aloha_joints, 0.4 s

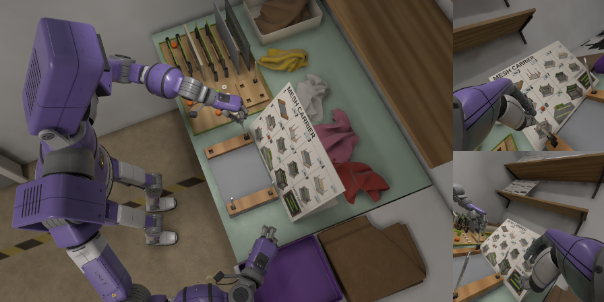R joints 43 52 -25 76 120 -58 -62, 516 -260 235, 14 53 -84, 60 63 50, 34, tips 15 23 124, 24 71 125, 6 71 125, -10 40 66. L joints 19 36 -20 116 17 -48 33, 484 171 171, 32 -21 -93, -94 9 -34, 0, tips 16 -40 125, 24 -52 125, 7 -55 126, -10 -40 62. Torso joints 505. Base. Camera 454 -413 1414, -2 35 -94, 100 -8 -5
[0.324, 0.632, -0.346, 2.032, 0.301, -0.841, 0.578, 0.00, 0.016, -0.040, 0.125, 0.024, -0.052, 0.125, 0.007, -0.055, 0.126, -0.010, -0.040, 0.062, 0.747, 0.908, -0.429, 1.331, 2.103, -1.020, -1.085, 0.35, 0.015, 0.023, 0.124, 0.024, 0.071, 0.125, 0.006, 0.071, 0.125, -0.010, 0.040, 0.066, 0.505, 0.000, 0.000, 0.000]

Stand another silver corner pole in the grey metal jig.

[0.312, 0.637, -0.346, 2.023, 0.304, -0.820, 0.573, 0.00, 0.016, -0.044, 0.123, 0.023, -0.051, 0.125, 0.006, -0.052, 0.124, -0.010, -0.040, 0.062, 0.747, 0.908, -0.429, 1.331, 2.103, -1.020, -1.084, 0.35, 0.015, 0.022, 0.124, 0.024, 0.071, 0.125, 0.006, 0.071, 0.125, -0.010, 0.040, 0.066, 0.505, 0.000, 0.000, 0.000]
